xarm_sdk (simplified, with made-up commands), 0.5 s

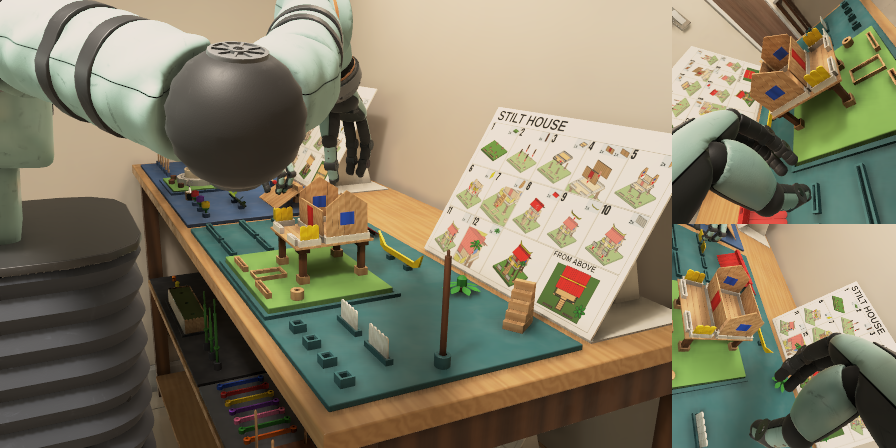R 410 -191 228, 1 1 -100, 80 60 1, 40, tips 13 13 104, 18 66 105, 3 65 106. L 446 194 121, 4 -7 -100, -47 88 -8, 19, tips 13 -23 105, 18 -55 105, 3 -55 105. Base. Camera 77 -902 388, 40 87 -28, 91 -41 0
right.set_servo_cartesian([409.9, -190.8, 228.1, 179.4, -0.1, 127.2])
right.set_gripper_position(424)
right.move_thumb(12.8, 12.7, 104.3)
right.move_index(17.8, 65.6, 105.3)
right.move_middle(3.3, 65.4, 105.5)
left.set_servo_cartesian([445.5, 194.3, 121.3, -175.2, 0.0, -151.9])
left.set_gripper_position(205)
left.move_thumb(12.5, -23.4, 104.6)
left.move_index(17.9, -55.4, 105.4)
left.move_middle(3.1, -55.4, 105.5)
base.move(0.0, 0.0, 0.0)

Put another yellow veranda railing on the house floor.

right.set_servo_cartesian([409.9, -190.9, 228.1, 179.4, -0.1, 127.2])
right.set_gripper_position(427)
right.move_thumb(12.8, 12.5, 104.3)
right.move_index(17.8, 65.3, 105.3)
right.move_middle(3.4, 65.5, 105.5)
left.set_servo_cartesian([472.3, 238.6, 106.0, -175.8, -0.2, -131.4])
left.set_gripper_position(207)
left.move_thumb(12.6, -23.8, 104.6)
left.move_index(17.8, -55.1, 105.4)
left.move_middle(3.1, -55.5, 105.4)
base.move(0.0, 0.1, 0.0)
